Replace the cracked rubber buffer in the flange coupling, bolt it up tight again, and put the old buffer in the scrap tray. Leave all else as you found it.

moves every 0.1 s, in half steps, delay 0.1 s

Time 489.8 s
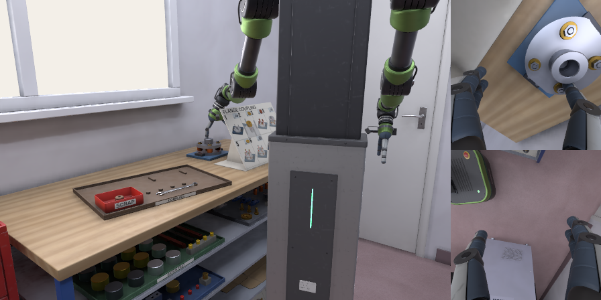C514 R679598627500600500536500593126t500425646i512574647m488574647e656512568 L492586693512599499401512502126t500572645i512429646m488429646e518515608

L523498540
L545490534t500497501
L560488512t500494502
L551488472t500492502
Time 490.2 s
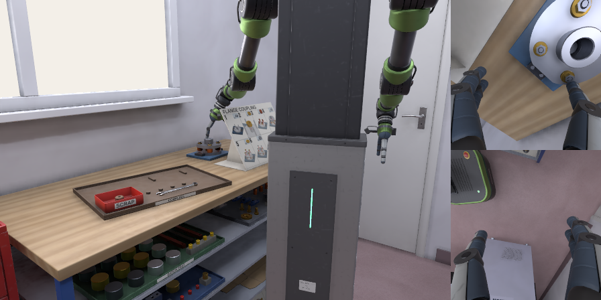C514 R679599628500600500536500593126t500425646i512574647m488574647e656512568 L498586699512599499401512502126t500574645i512429646m488429646e520509614

L522490440t500496501
L468496444t500500501
L432504468t500502500
L440508502
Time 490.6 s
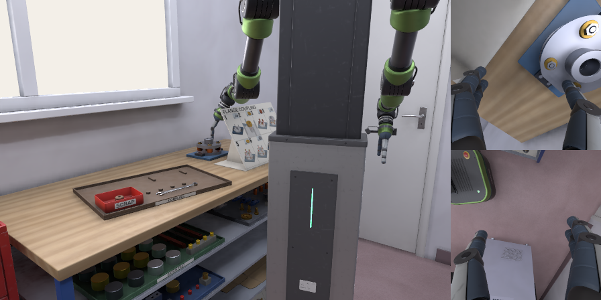C514 R679599627500600500536500593126t500425646i512574647m488574647e656512568 L496585691512599500401512502125t500571646i512429646m488429646e520518606

L475508522
L508502537
L523496540
L545490534t500497501
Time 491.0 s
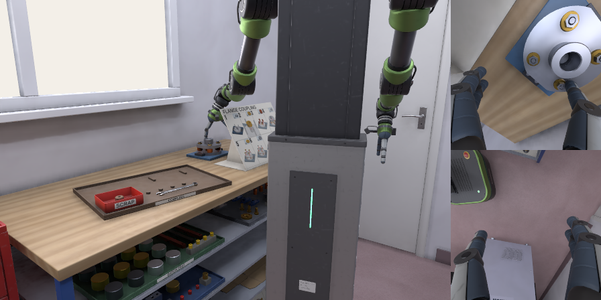C514 R678598628500600500536500593126t500425646i512574647m488574647e656512568 L493587696512599499401512501126t500577644i512429646m488429646e518511612

L560488512t500494502
L551488472t500493502
L522490440
L468496444t500500501
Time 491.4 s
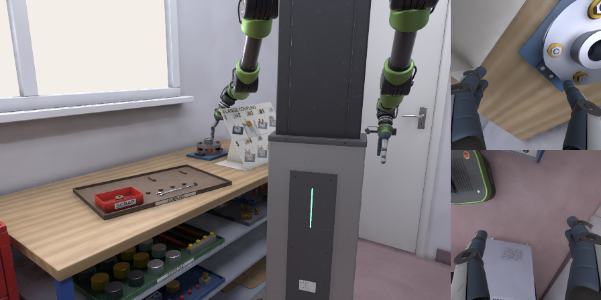C514 R679599628500600500536500593126t500425646i512574647m488574647e656512568 L501585695512599499401512502124t500570646i512429646m488429646e522515609

L431504469t500501500
L440508502t500501500
L476508520
L509504536
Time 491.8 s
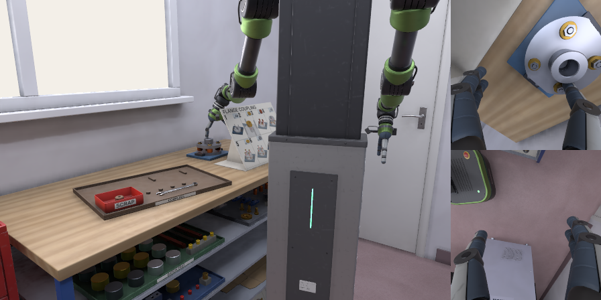C514 R679598627500600500536500593126t500425646i512574647m488574647e656512568 L492586693512599499401512502126t500572646i512429646m488429646e518515608

L523496540
L544490535
L560488515t500494502
L551488472t500493502
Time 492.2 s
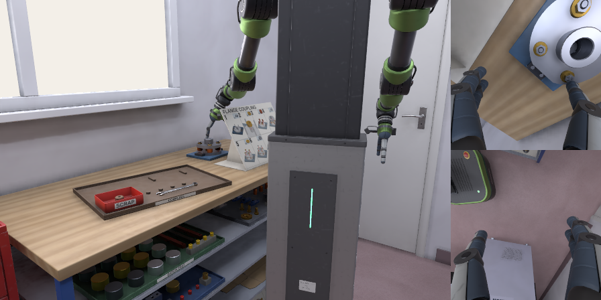C514 R679599628500600500536500593126t500425646i512574647m488574647e656512568 L498586699512599499401512502126t500574645i512429646m488429646e520509614

L522490440t500497501
L469496442
L432504468t500501500
L440508502
